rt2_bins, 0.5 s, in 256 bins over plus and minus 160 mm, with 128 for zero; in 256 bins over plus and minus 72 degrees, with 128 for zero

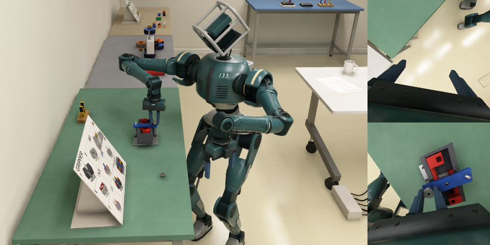R 306 -219 105, 1 0 -100, 51 -86 0, 24. L 551 325 173, 0 0 -100, -96 28 0, 110. Base. Camera 1655 977 1046, -71 -53 -46, -60 80 1

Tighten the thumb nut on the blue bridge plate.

0 128 128 128 129 128 24 232 128 128 128 128 128 128 0 128 128 128
